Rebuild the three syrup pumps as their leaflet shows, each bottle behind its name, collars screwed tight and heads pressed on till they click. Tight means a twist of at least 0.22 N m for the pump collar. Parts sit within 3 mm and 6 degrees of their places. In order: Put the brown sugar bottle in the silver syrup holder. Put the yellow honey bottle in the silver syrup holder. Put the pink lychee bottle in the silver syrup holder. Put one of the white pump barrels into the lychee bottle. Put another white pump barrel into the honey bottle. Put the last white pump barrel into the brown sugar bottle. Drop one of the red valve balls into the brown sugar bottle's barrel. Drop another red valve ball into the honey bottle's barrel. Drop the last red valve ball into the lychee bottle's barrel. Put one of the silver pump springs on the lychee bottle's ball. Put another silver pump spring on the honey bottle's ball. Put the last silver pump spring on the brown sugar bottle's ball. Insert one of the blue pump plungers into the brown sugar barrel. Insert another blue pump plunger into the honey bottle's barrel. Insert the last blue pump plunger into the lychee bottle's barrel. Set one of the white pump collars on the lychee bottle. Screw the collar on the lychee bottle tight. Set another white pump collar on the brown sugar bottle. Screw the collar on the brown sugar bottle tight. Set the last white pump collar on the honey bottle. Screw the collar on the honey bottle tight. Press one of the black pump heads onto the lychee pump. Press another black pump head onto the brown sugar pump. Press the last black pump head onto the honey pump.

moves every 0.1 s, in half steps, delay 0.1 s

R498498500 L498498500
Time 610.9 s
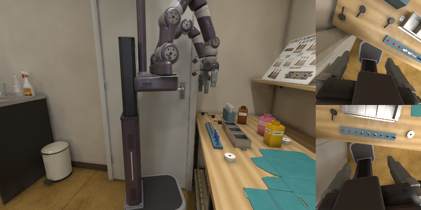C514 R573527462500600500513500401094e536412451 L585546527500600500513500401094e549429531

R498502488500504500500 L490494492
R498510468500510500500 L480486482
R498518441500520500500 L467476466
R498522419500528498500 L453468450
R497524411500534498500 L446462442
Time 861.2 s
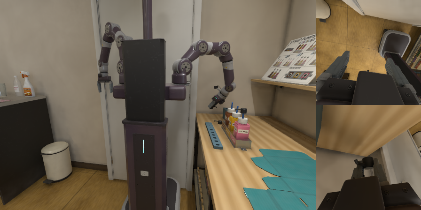C514 R608576538467577555414501448027e602466499 L389548551500600500598500481094e420435525

R521448433500536502500
R521448431500534500500
R519450429500534500500
R518450427498536500500
R518450425498536502500
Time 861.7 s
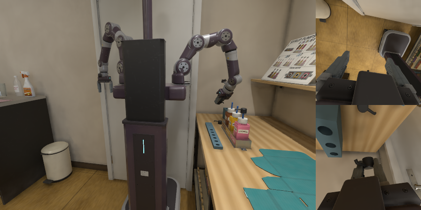C514 R614562519488576563402501480027e594453482 L389548551500600500598500481094e420435525

R519452419500536502500
R519454411500534500500
R522460408498532500500
R524464414498528500500
R518474435500518500500
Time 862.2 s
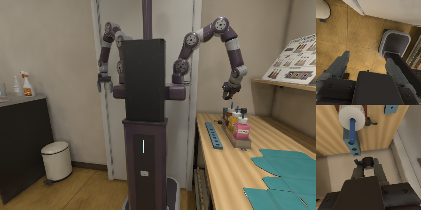C514 R619550495509576564401500513027e583444468 L389548551500600500598500481094e420435525

R512484459500510500500
R507492482
R503496495498502500500
hold
hold
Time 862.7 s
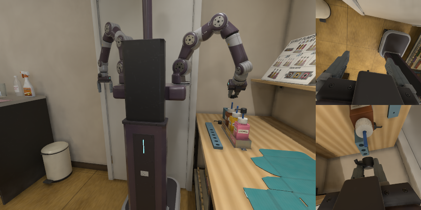C514 R621547487513577563402500520027e582443466 L389548551500600500598500481094e420435525

hold
hold
R498500502
hold
hold
R500498502
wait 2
R495510487
R491522473
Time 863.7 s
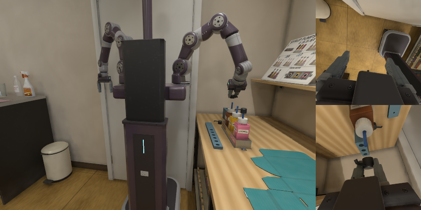C514 R621547487513577563402500520027e582444465 L389548551500600500598500481094e420435525

R493526473
R494526481
R496524491
R500518498
R498510502
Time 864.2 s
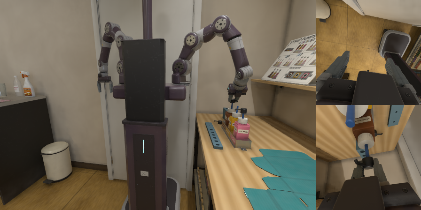C514 R620554482513577563402500520027e585449460 L389548551500600500598500481094e420435525

hold
hold
hold
R500504502500500500519
hold
hold
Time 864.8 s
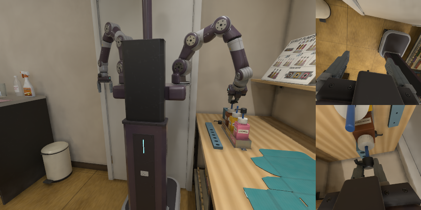C514 R619555482513576563402500520046e585449460 L389548551500600500598500481094e420435525

hold
R500498500492500502500
R500502498476500505500
R500502498467500507500
R500500500465500507500
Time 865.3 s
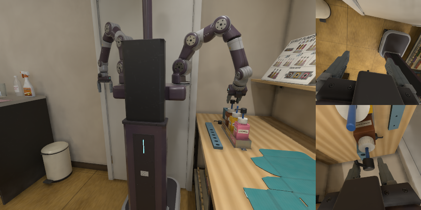C514 R620555481511584554402500520046e584445465 L389548551500600500598500481094e420435525

R498502500465500507500
R497502496463500509500
R499500496463500509500
R499500496465500507500
R499500496465500507500
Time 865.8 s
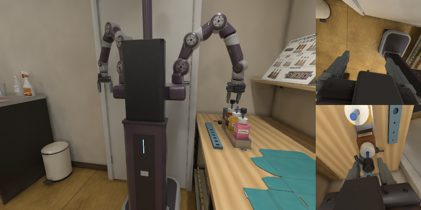C514 R619556480504597522402500520046e583439477 L389548551500600500598500481094e420435525

R499500496465500507500
R500500498472480504500
R500500500488446500500
R500500500496442501500
R500498500498470500500
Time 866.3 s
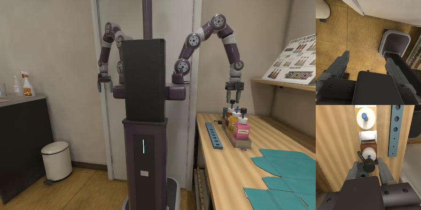C514 R619556480500600500400500495046e585439483 L389548551500600500598500481094e420435525

R498498500
hold
R500500500500500500468
hold
hold
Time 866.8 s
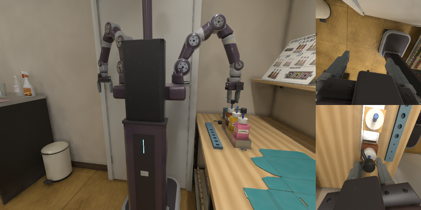C514 R619556480500600499401500487027e585439483 L389548551500600500598500481094e420435525

hold
R498498500500478500500
R498498500500438500500
R500500500500410500500
R500500500500402500500
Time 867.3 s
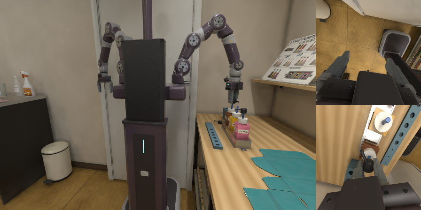C514 R619556480500600500415500448027e585439483 L389548551500600500598500481094e420435525

R500500498500402500500
R500500498500402500500
R500500500500402500500
R500500502500402500500
R500498502500402500500
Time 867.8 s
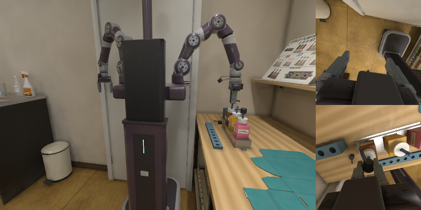C514 R619556480500600500492500400027e585439483 L389548551500600500598500481094e420435525

R500500500498400500500
R500500500498400500500
R500498500500402500500
R500500500500402500500
R500500500500402500500
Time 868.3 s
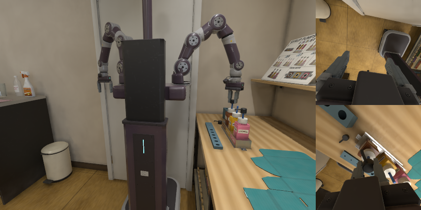C514 R619556480500600500578500437027e585439483 L389548551500600500598500481094e420435525

R500500500500426500500
R500500500500464498500
hold
hold
R500500500500458500500
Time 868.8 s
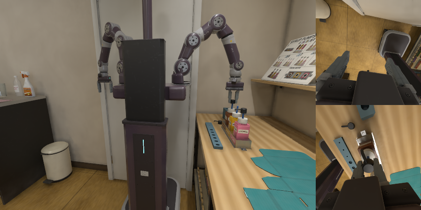C514 R619556480500600500595500467027e584439483 L389548551500600500598500481094e420435525

R500500500500416500500
R498500500500404500500
R498500500500402500500
R500500500500402500500
R500500502500400500500
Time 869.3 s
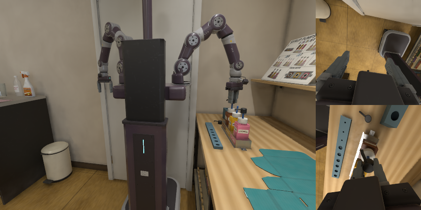C514 R619556480500600500585500553027e584439483 L389548551500600500598500481094e420435525

R500500502500400500500
R500502500500408500500
R500508500500444500500
R498518502500482500500
R498524502e520510498 Le500502500
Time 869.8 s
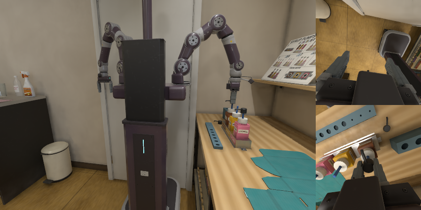C514 R619557480500600500536500593027e585440483 L389548551500600500598500481094e420435525

R500524500
R500522500
hold
hold
hold
R498512502
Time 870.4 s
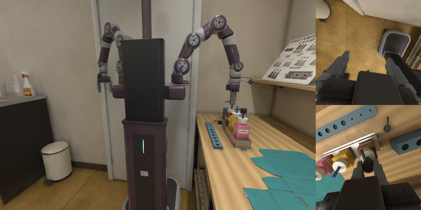C514 R619558480500600500536500593027e586440483 L388548551500600500598500481094e420435525

R498504502500500502519
R500502500
hold
hold
R498494500
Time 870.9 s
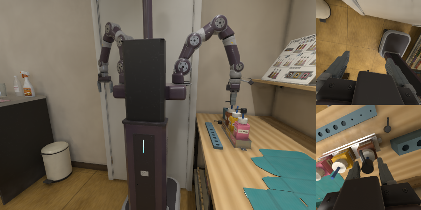C514 R619558480499600500536500593046e586440483 L389548551500600500598500481094e421435525

R498478500
R500460502500504498500
R499458504500512500500
R497466507500526500500
R496470513500550500500
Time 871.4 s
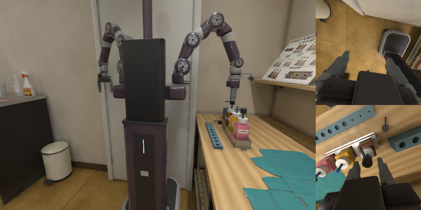C514 R619551481500600500542500591046e580435484 L389548551500600500598500481094e421435525

R498472521500572502500
R499476527500584502500
R498482529500588500500
R496488531500590500500
R496494531502590500500
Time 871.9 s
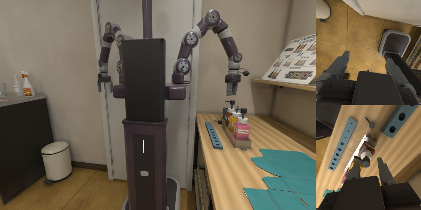C514 R618544487500600500592500539046e576432488 L389548551500600500598500481094e421435525

R498498531502590500500
R498500531500590500500
R498504529500590500500
R496508529502592500500
R495510527502588502500
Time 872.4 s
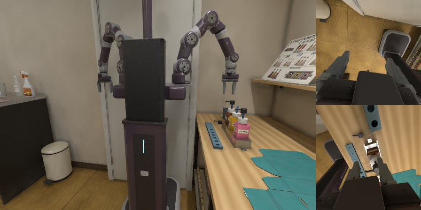C514 R618545496501600500589499454046e576432492 L389548551500600500598500481094e421435525

R495512527500590502500
R496514529500590500500
R494516530502590500500
R494516530502586500500
R494516530500582500500
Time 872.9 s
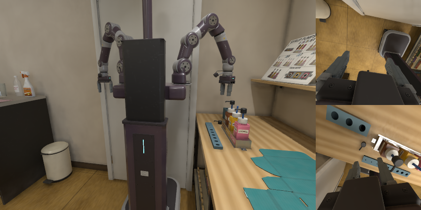C514 R616549504500600500523500403046e578434496 L389548551500600500598500481094e421435525

R494514524500562500500
R493512516502540500500
R496506509502520500500
hold
hold
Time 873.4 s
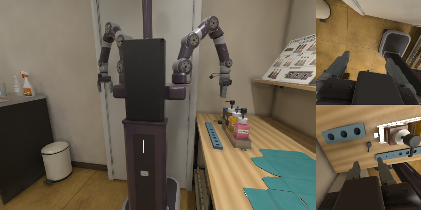C514 R615552509500600500480500402046e580436499 L389548551500600500598500481094e421435525

hold
R500502498e502502500 L500502500e500504500
R500512500e502512500 L500514500e500514500
R500526500e502524502 L500526500e496524503
R500536500e507532503 L500536500e495532503
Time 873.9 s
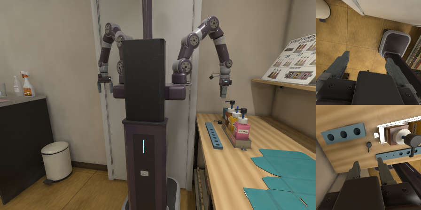C514 R615554509500600500480500402046e580439499 L389550551500600500598500481094e420438525

R500532500e504530501 L498534500e496530503
R500528500e500528500 L500528498e498528500
R500524498e498526500 L500524498e502526498
R498526498e500528500 L500526500e500528500
R498526500e500526500 L500526500e500526500
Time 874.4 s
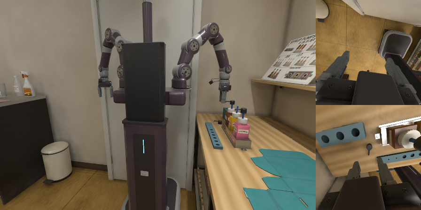C514 R615563509500600500480500402046e581447499 L389559551500600500598500481094e420446526

R500526500e500526500 L500526498e500526500
R500524500e500526500 L500526498e500526500
R500524500e500526500 L500524500e500526500
R500524498e500526500 L498524500e500526500
R500524498e500526500 L500524500e500526500
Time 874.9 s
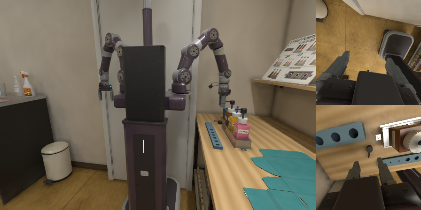C514 R615570509500600500480500402046e581454499 L389566551500600500598500481094e420453526

R500526500e500526500 L500526500e500526500
R500526500e500526500 L500526500e500528500
R498524500e500526500 L500526500e500526500
R498524500e498524500 L500524498e500524500
R500524500e500526500 L500524498e500524498
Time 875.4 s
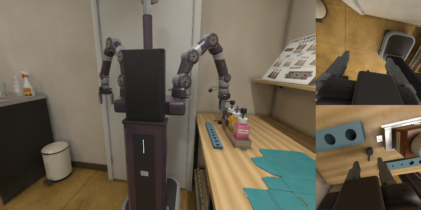C514 R615578509500600500480500402046e581461499 L389574551500600500598500481094e420460526

R500524498e500526500 L498524500e500526500
R500518498e496522499 L498518500e504524497
R500508500e491514498 L500508500e507516495
hold
hold
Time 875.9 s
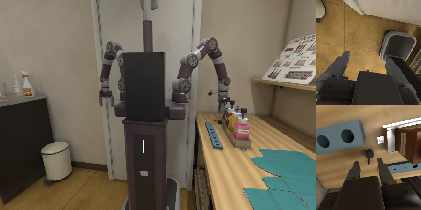C514 R615582509500600500480500402046e580466499 L389578551500600500598500481094e421465525

Re500500500 Le498500500
hold
R500502500
R500518498
R499534496
R501536496
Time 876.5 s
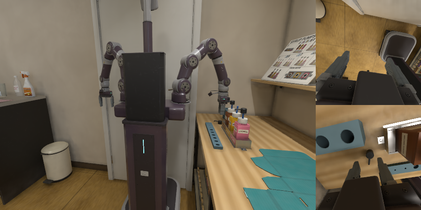C514 R615585508500600500480500402046e582468499 L389578551500600500598500481094e421465525

R502528498
R500514498
hold
R498500500
hold
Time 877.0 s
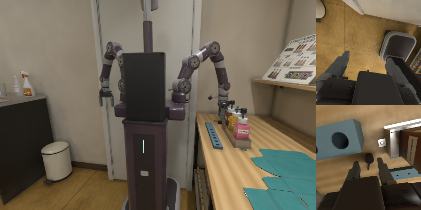C514 R615590508500600500480500402046e585471500 L389578551500600500598500481094e421465525

R498504500
R496518499498502500500
R491534498498504500500
R494542499
R498540500
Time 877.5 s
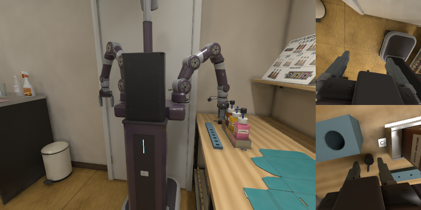C514 R614597508500600499479499402046e589475501 L389578551500600500598500481094e421465525

R500528500
R498516498
R498508498
hold
hold
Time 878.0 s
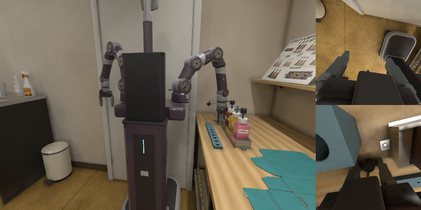C514 R614602508500600499479499402046e592479502 L389578551500600500598500481094e421465525

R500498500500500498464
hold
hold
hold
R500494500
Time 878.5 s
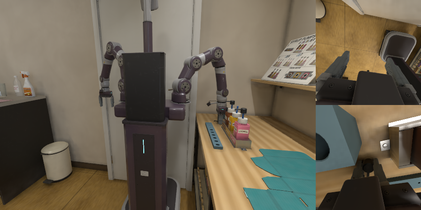C514 R614602508501600499479499402027e591479502 L389578551500600500598500481094e421465525

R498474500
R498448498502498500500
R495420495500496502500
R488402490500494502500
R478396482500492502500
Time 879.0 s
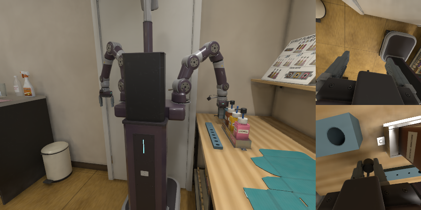C514 R613585507501600500482500402027e580467499 L389578551500600500598500481094e421465525

R468398474498490502500
R462406463498490502500
R460414451498490502500
R461424438498490502500
R467432427498490502500
